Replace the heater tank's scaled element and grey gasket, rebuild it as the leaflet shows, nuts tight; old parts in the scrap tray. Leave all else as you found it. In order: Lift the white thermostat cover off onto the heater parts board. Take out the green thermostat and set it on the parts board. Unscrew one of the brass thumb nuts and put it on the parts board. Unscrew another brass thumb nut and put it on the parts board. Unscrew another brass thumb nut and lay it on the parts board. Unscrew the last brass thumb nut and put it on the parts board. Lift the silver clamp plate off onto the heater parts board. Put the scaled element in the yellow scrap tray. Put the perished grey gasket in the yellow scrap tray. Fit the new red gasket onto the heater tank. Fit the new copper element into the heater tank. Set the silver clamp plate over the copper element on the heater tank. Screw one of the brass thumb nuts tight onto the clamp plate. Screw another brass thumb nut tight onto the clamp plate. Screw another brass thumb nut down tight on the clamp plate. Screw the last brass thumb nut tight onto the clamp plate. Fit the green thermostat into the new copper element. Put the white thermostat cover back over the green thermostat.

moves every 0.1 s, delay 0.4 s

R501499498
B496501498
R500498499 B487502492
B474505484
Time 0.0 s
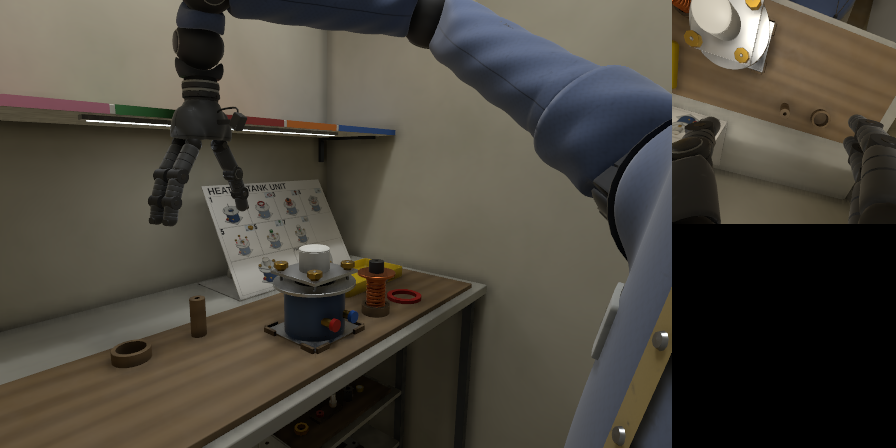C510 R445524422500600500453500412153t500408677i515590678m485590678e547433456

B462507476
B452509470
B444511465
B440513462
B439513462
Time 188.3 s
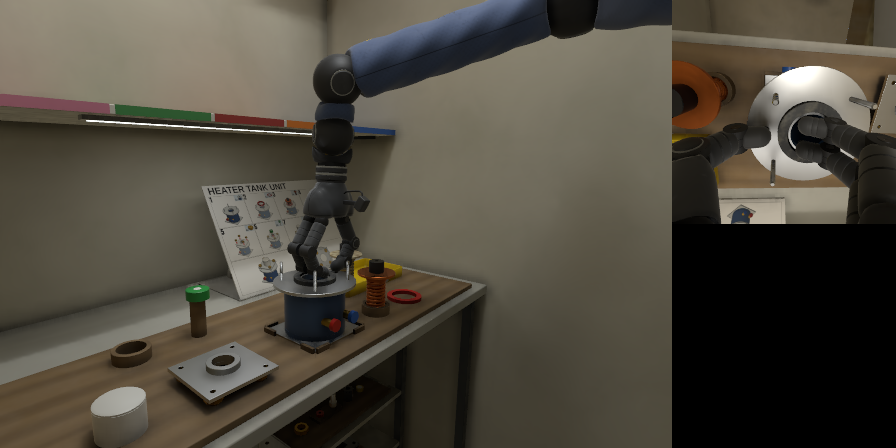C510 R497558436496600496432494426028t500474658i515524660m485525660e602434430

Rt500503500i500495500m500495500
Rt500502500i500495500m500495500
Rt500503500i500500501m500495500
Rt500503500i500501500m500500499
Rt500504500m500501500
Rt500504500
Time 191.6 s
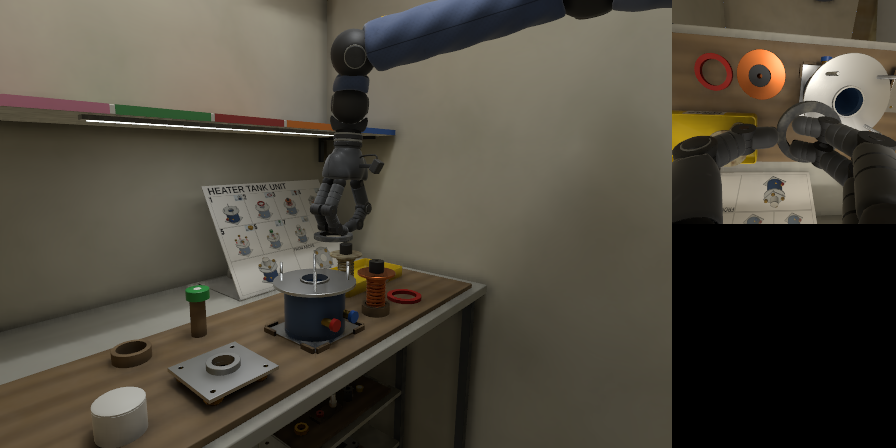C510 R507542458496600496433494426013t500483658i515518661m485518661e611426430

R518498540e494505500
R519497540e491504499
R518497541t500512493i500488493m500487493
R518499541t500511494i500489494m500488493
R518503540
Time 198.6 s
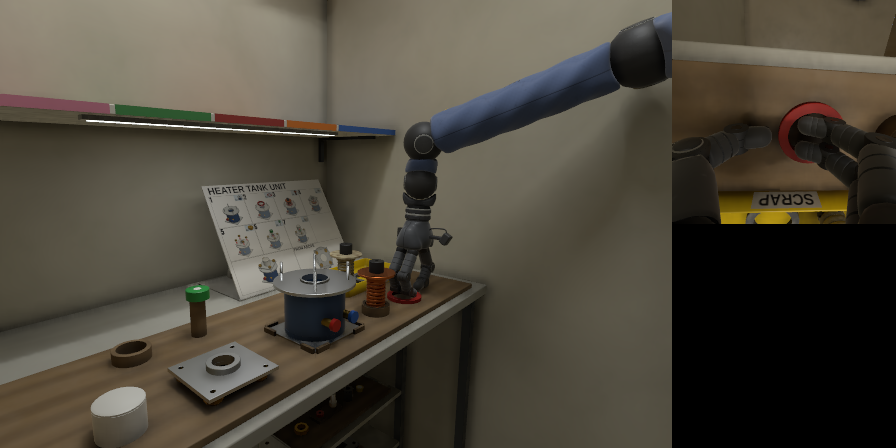C510 R548583479496600497433495426025t500476658i515524661m485523660e643454439

Rt500498500i500499500m500500499
Rt500504496i500493497m500496497
Rt500510493i500488495m500491495
Rt500509495i500491496m500492497
Rt500510495i500491496m500492496
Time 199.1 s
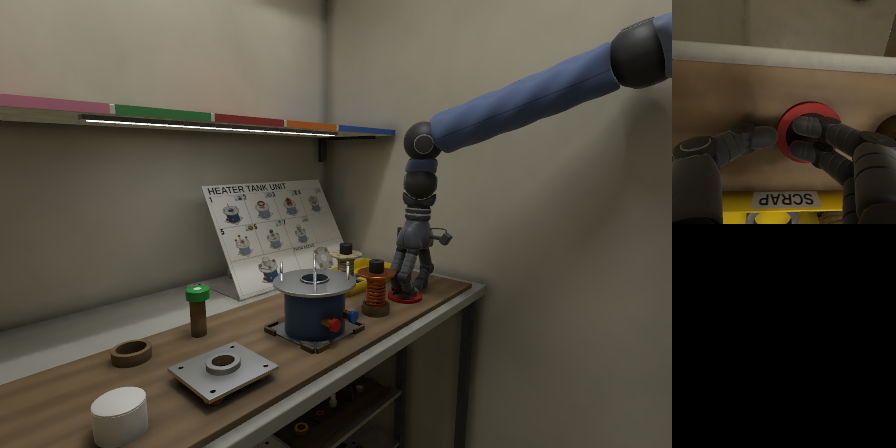C510 R548583479496600497433495426014t500482659i515519660m485517660e643454439

Rt500511494i500490495
Rt500512494i500489495m500490495
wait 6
R500497499
R500492499
R500485499e498494500
R500474498501500499500e498486499
R500463498
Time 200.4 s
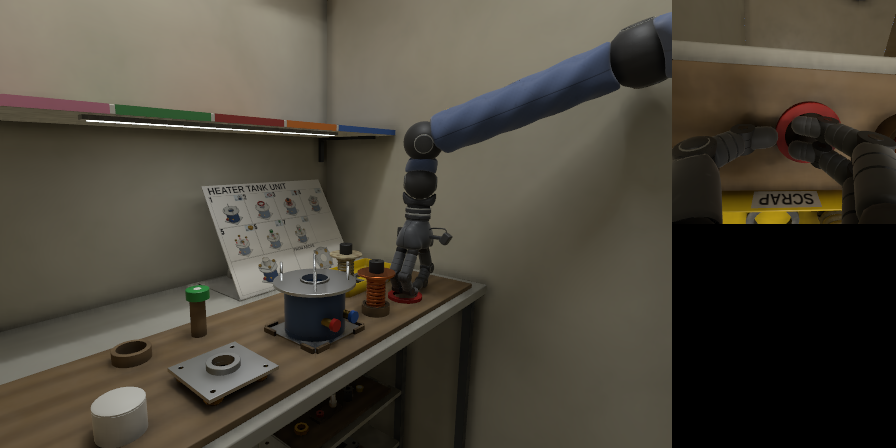C510 R548583479496600497433495426013t500482658i515518660m485516660e643454439

R499456497t500512493i500488494m500489494
R497450497500500499500t500514492i500486493m500488494
R496451495t500516491i500485492m500486493
R493452493501500499500t500517490i500484491m500486492e495478497
R488454489501500499500
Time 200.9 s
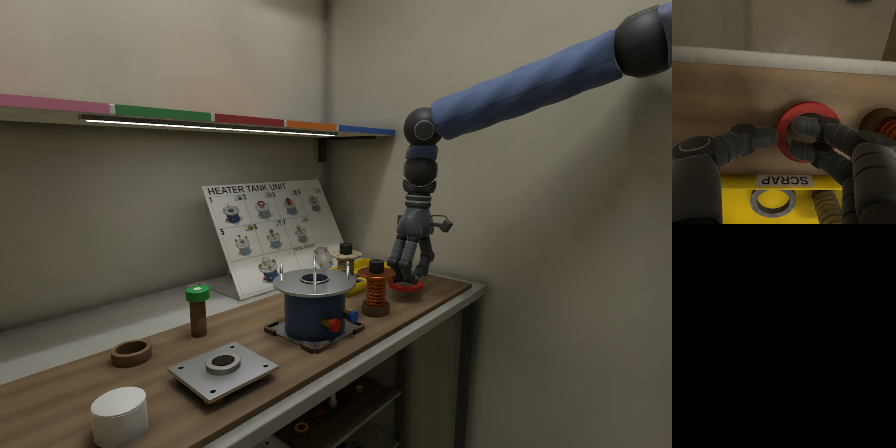C510 R549574479496600498433496426013t500482658i515518660m485516660e644448439

R482460483e483474495
R474477476500500498500e472476494
R466490471t500515491i500485492m500487493e466488496
R463498468501500499500t500512493i500488494m500489494e466497497
R464499468m500490494
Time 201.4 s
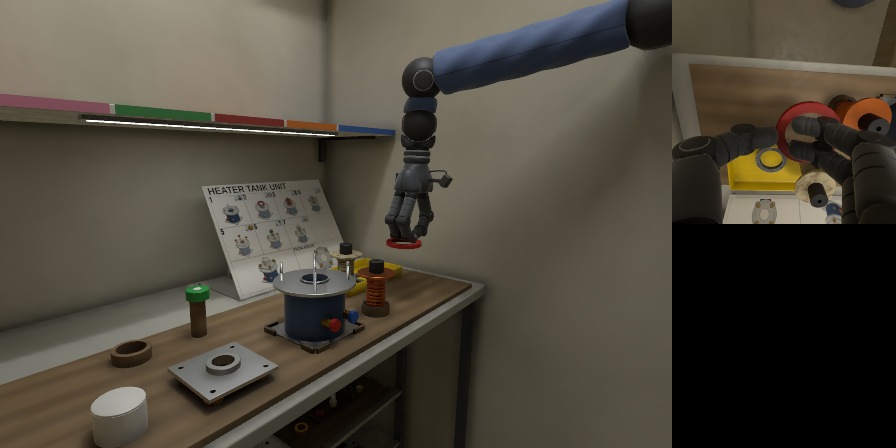C510 R545548476497600499433497426013t500482659i515517661m485516660e645436437

R465499467500500499500
R465498467500500499500
R464498468e464500494
R464498468501500500500
R463498467e463498491
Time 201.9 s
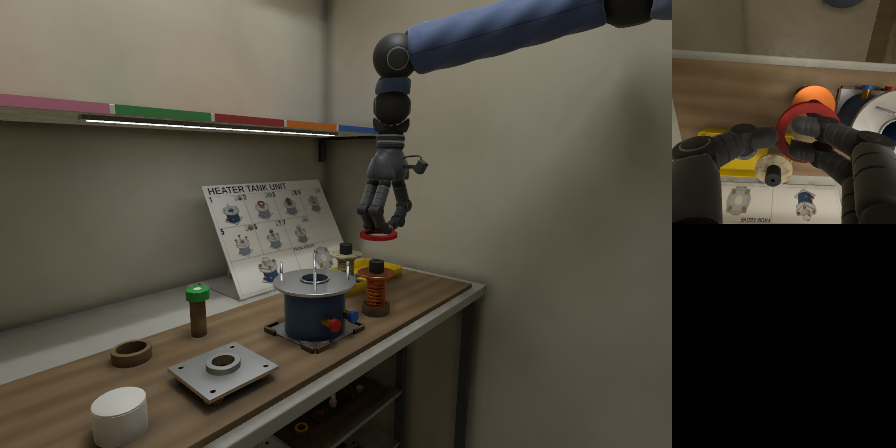C510 R528543462499600500432499426013t500482659i515517661m485516660e630428435

R464500467e460491487
R468505471501500500500i500488493m500489494e462493487
R474511475
R484518485500500500500
R496520495
